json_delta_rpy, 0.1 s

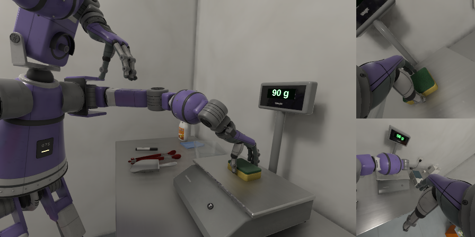R 352 47 1323, 0 0 -100, 100 0 0, 96, tips 15 -12 123, 21 106 124, 4 106 125, -13 107 122. L 715 248 1044, 10 10 -99, -70 -70 -14, 72, tips 15 -6 125, 21 -92 126, 4 -94 125, -12 -95 122. Camera 713 -319 1290, -40 90 -17, 91 41 4

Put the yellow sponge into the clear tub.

{"left": {"grip": 0.83, "thumb": {"thumb_x": 0.0, "thumb_y": 6.4, "thumb_z": -0.4}, "index": {"index_x": -0.1, "index_y": -2.6, "index_z": -1.2}}}
